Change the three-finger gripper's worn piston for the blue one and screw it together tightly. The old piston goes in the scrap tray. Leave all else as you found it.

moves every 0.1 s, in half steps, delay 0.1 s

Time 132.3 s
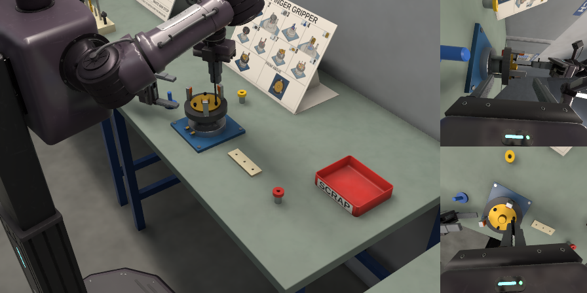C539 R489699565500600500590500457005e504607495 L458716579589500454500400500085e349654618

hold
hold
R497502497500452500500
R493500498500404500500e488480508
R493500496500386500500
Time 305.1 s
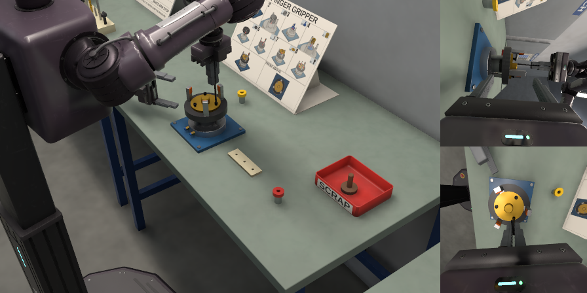C539 R488699564500600500586500551005e504605495 L458716579589500454500400500086e348655619

R506498498500616500500e499502504
R507498496500616500500e497498505
R507498494500616500500e499500502
R505498495500608500500e502510501
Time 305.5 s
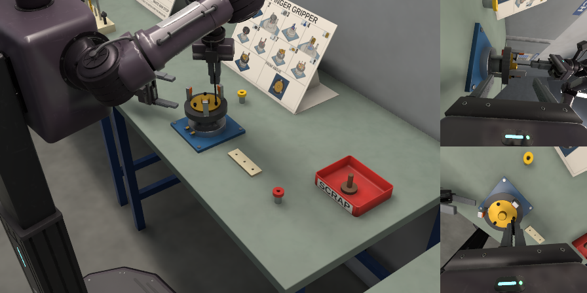C539 R489699564500600500594500466005e504605495 L458716579589500454500400500086e348655619

R503492495498566501500
R501486496498516501500
R497488497500454500500
R493494498502406499500
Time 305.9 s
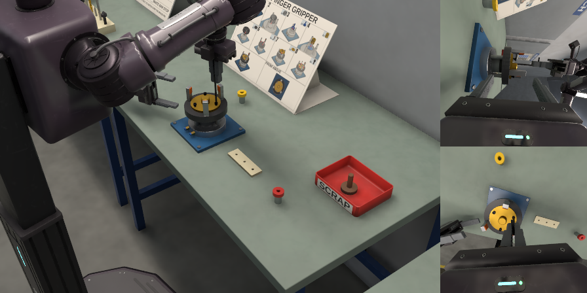C539 R490697564500600500588500453005e504605495 L458716579589500454500400500086e348655619

R493498498500388500500e486476508
R493500498500386500500
R493500496500384500500
R495498495502384499500
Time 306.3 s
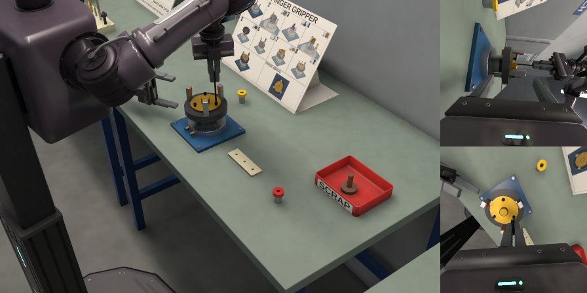C539 R488697564500600499593500537005e501600496 L458716579589500454500400500086e348655619

R496498493502384499500
R495498491500384500500
R497498490500384500500e481472505
R497498490500384500500e478468504
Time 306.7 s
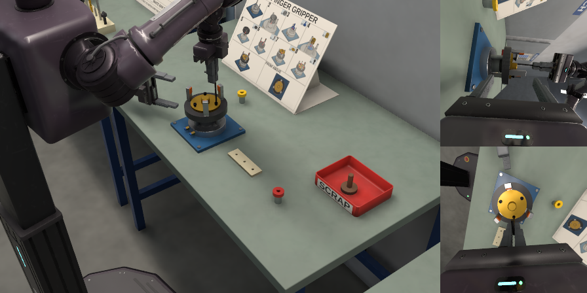C539 R487697563500600499530501595005e498595496 L458716579589500454500400500086e348655619

R498498492502384499500
R500500492500384500500e496492499
R504500491500384500500e504504499
R505498490501384502500e501502498
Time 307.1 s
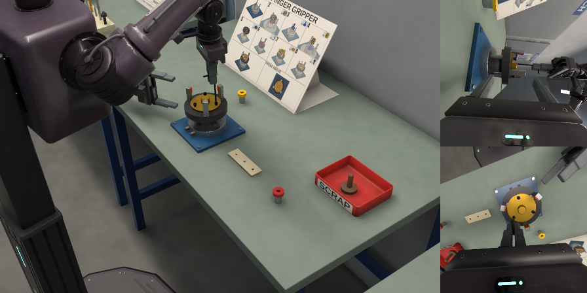C539 R487697562500600500446500584005e497592495 L458716579589500454500400500086e348655619

R506498492500384500500e501502498
R505498495502384499500e499498502
R503498495500384500500e501500502
R505498496500384500500e503506503
